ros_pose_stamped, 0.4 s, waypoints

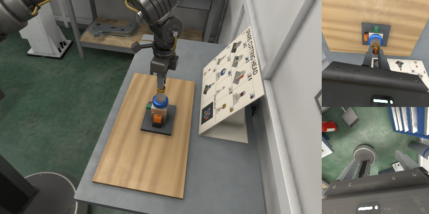R 453 -358 307, 0 0 -100, 0 -100 0, 110. L 569 415 211, 0 0 -100, -4 100 0, 17. Camera 741 -115 719, -20 63 -75, 94 35 5
right_pose: {position: {x: 0.4532, y: -0.3584, z: 0.3069}, orientation: {x: 1.000, y: -0.001, z: 0.000, w: 0.000}}
right_gripper: {position: 0.1100}
left_pose: {position: {x: 0.5693, y: 0.4153, z: 0.2105}, orientation: {x: 0.019, y: -1.000, z: 0.000, w: 0.001}}
left_gripper: {position: 0.0168}

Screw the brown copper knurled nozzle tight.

right_pose: {position: {x: 0.4532, y: -0.3583, z: 0.3070}, orientation: {x: 1.000, y: 0.000, z: 0.000, w: 0.000}}
left_pose: {position: {x: 0.5694, y: 0.4155, z: 0.2105}, orientation: {x: -0.156, y: -0.988, z: 0.000, w: 0.002}}
left_gripper: {position: 0.0100}
